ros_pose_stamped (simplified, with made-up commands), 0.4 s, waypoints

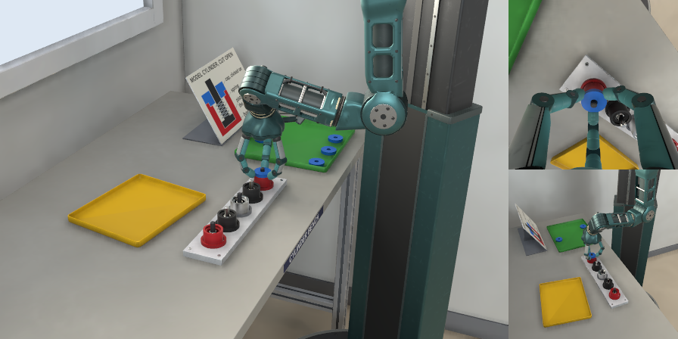R 164 -209 873, 0 0 -100, 77 64 0, 32, tips 0 -23 151, 22 13 151, -21 12 151. Base. Camera 1043 892 1576, -55 -71 -45, -79 61 1
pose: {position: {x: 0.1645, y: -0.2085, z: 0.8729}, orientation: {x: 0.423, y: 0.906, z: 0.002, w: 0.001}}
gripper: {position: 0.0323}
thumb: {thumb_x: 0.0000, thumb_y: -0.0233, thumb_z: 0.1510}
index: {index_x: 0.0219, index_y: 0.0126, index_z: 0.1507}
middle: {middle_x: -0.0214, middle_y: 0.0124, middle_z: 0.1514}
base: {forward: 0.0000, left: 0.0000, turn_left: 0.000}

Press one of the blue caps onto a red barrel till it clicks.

pose: {position: {x: 0.1644, y: -0.2084, z: 0.8739}, orientation: {x: 0.423, y: 0.906, z: 0.002, w: 0.001}}
gripper: {position: 0.0322}
thumb: {thumb_x: 0.0000, thumb_y: -0.0247, thumb_z: 0.1513}
index: {index_x: 0.0230, index_y: 0.0127, index_z: 0.1508}
middle: {middle_x: -0.0224, middle_y: 0.0124, middle_z: 0.1514}
base: {forward: 0.0001, left: 0.0000, turn_left: 0.000}
